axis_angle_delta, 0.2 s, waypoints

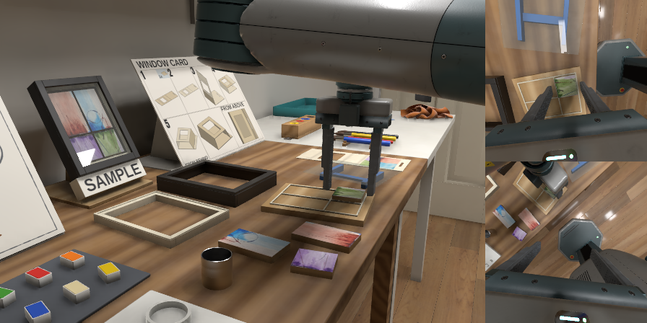R 273 -2 232, 0 0 -100, -76 -65 0, 128. L 459 -88 37, 0 0 -100, -100 -7 0, 71. Base. Camera 243 695 297, 48 -84 -26, -87 -49 -1

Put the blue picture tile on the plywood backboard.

right position: 0.0 0.1 0.1; rotation: 0.43 0.30 0.85 0.5
left position: 1.1 4.1 3.0; rotation: 0.00 0.00 -1.00 17.0
base: 0.0 0.0 0.0
